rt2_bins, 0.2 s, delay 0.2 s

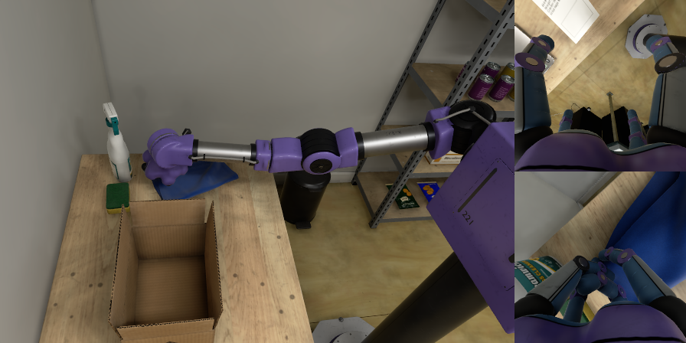R 790 -534 25, 5 -49 -87, -10 87 -49, 0, tips 0 22 146, 10 -1 178, 0 -24 103, -11 0 179. L 444 406 299, 0 0 -100, 0 -100 0, 195, tips 0 110 179, 110 0 179, 0 -110 179, -110 0 179. Camera 781 300 940, -24 -64 -73, -97 21 13

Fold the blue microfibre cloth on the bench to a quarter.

0 129 129 133 128 128 128 255 128 127 127 128 128 128 128 128 128 128 128 128 128 128 128 128 128 128 0 128 128 128 128 128 128 128 128 128 128 128 128
